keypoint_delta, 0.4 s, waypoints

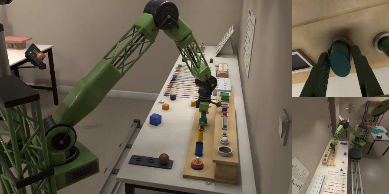R 316 795 1535, 0 100 0, -21 0 -98, 36. Base. Camera 826, 0 38 92, 100 0 0

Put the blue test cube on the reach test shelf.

R500492500499500496501500504 B499500500
